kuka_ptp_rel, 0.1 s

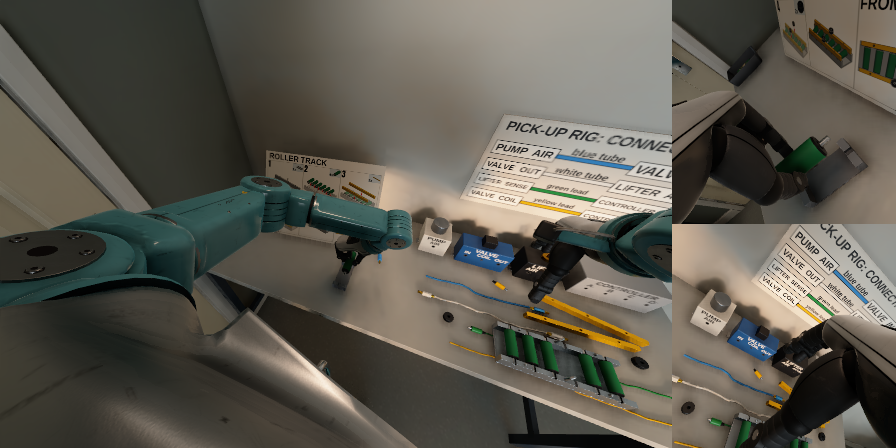R joints 70 31 -57 122 44 -108 68, 459 -114 347, 0 0 -100, 100 0 0, 96, tips 15 -12 123, 21 106 124, 4 106 125. L joints 64 26 -88 86 55 -113 165, 430 229 108, 0 0 -100, 24 -97 0, 10, tips 15 -29 124, 16 -63 126, 6 -45 63. Torso joints 411. Base. Head 35 47. Camera 102 47 667, 56 39 -73, 57 -82 0

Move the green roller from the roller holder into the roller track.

R: PTP_REL {A1 -0.04, A2 0.09, A3 0.04, A4 -0.04, A5 0.02, A6 0.11, A7 -0.08}
L: PTP_REL {A1 0.02, A2 -0.11, A3 -0.01, A4 -0.14, A5 0.00, A6 -0.01, A7 -0.03}
L: GRIP(0.0)
SET_base({forward 1.7, left -7.8, turn_left -0.05})
